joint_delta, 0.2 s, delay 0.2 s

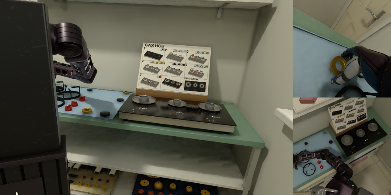R joints 52 19 -60 74 41 -58 18, 598 -13 22, -1 0 -100, 87 49 -1, 69, tips 13 -2 104, 20 80 105, 5 80 105, -8 34 55, -18 33 50. Torso joints 716. Base. Camera -664 -162 417, 87 -37 -33, -37 -93 6

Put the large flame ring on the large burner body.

R500499500498500502499488t500505500i500494500m500495500r500500500l500500500 B500500500
